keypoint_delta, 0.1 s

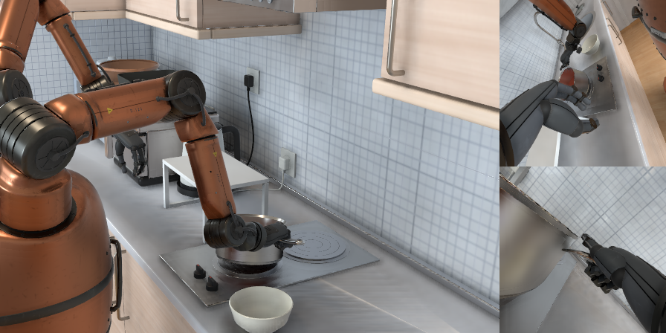R 84 685 1394, 32 87 37, 71 -48 52, 0, tips 54 80 67, 19 37 55, 4 37 52, -10 36 48. L -295 549 1570, 0 100 0, -86 0 51, 24, tips 13 -21 104, 20 -58 105, 5 -57 105, -8 -34 55. Camera 776, 0 32 95, 100 -1 0

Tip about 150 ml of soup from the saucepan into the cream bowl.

R500498498498500503498501503t500500501i501502497m500502498r499501498 L500500500503500497495500502t500500500i500499500m500500500r500500499
